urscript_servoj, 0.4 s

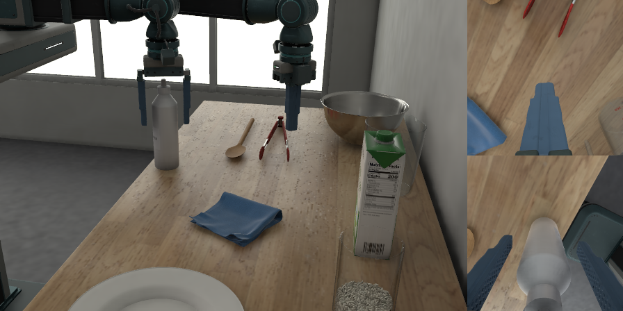R joints -3 59 59 -1 -90 -106, 567 -143 120, 0 -1 -100, -94 -34 1, 80. L joints -20 218 221 0 -90 -35, 840 -118 120, 0 0 -100, 82 57 0, 0. Torso joints 780. Camera 916 -1172 488, -17 91 -39, 98 19 1
servoj([-0.0574, 0.059, 0.059, -0.0100, -1.5732, -1.8584]) # right
rq_move(0) # right
servoj([-0.3493, 0.218, 0.221, 0.0001, -1.5667, -0.6131]) # left
rq_move(255) # left
set_torso([0.780])

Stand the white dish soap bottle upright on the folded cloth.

servoj([-0.0891, 0.056, 0.056, -0.0061, -1.5742, -1.8263]) # right
